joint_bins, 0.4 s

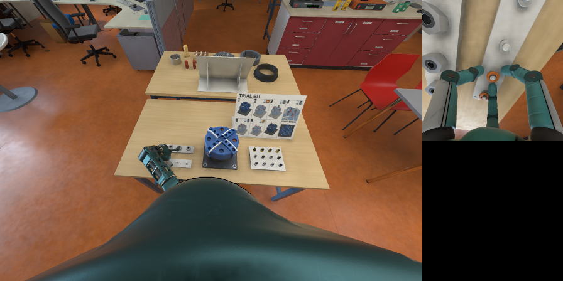R joints -38 22 67 -36 -69 -115, 477 235 26, 0 0 -100, -94 34 0, 37, tips 0 -27 152, 23 14 153, -23 14 153. Torso joints 726. Camera 98 -6 846, 53 -5 -85, -9 -100 0

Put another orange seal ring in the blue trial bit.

128 128 128 128 128 128 37 128 134 128 124 125 128 133 125 128 128
